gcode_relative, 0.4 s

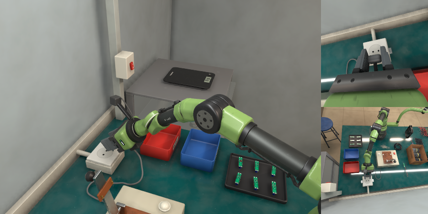R 528 -190 97, 80 -4 -60, -5 -100 0, 31. Camera 191 338 602, 28 -80 -53, -94 -34 2

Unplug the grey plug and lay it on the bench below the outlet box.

G91 G1 X-21.5 Y0.0 Z0.3 A0.6 B7.3 C-0.9 S0.0
